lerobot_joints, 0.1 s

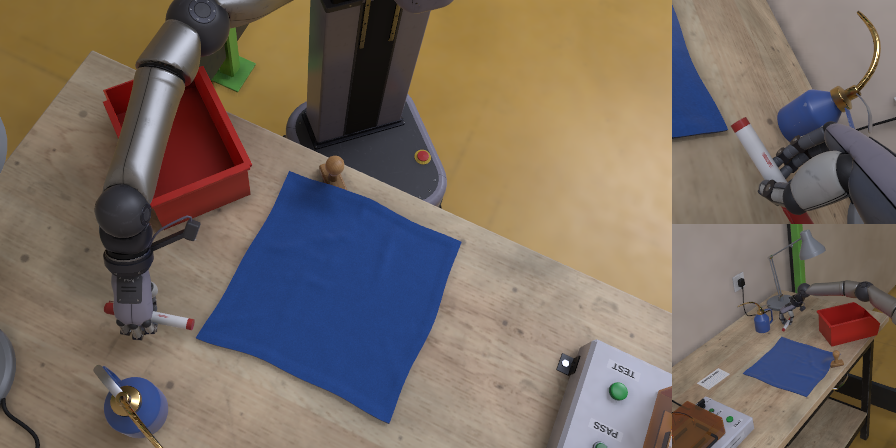R joints 116 73 47 47 -63 -46 -14, 504 -612 45, 0 0 -100, 94 -34 0, 12, tips 14 25 105, 18 50 105, 3 48 105, -11 46 102. Torso joints 755. Camera 824 -495 1054, -34 18 -92, 33 94 6
{"j1.pos": 116.1, "j2.pos": 72.9, "j3.pos": 46.6, "j4.pos": 47.1, "j5.pos": -63.4, "j6.pos": -45.8, "j7.pos": -14.1, "grip.pos": 15, "thumb_x.pos": 13.7, "thumb_y.pos": 25.0, "thumb_z.pos": 104.5, "index_x.pos": 17.8, "index_y.pos": 50.3, "index_z.pos": 105.5, "middle_x.pos": 3.3, "middle_y.pos": 48.5, "middle_z.pos": 105.3, "ring_x.pos": -11.2, "ring_y.pos": 46.1, "ring_z.pos": 102.4, "t1.pos": 755.1}

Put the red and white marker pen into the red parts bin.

{"j1.pos": 120.0, "j2.pos": 72.5, "j3.pos": 46.4, "j4.pos": 46.0, "j5.pos": -65.1, "j6.pos": -49.4, "j7.pos": -14.2, "grip.pos": 0, "thumb_x.pos": 14.2, "thumb_y.pos": 38.0, "thumb_z.pos": 100.8, "index_x.pos": 17.5, "index_y.pos": 43.0, "index_z.pos": 103.0, "middle_x.pos": 3.5, "middle_y.pos": 46.3, "middle_z.pos": 104.5, "ring_x.pos": -10.7, "ring_y.pos": 43.8, "ring_z.pos": 101.9, "t1.pos": 755.1}
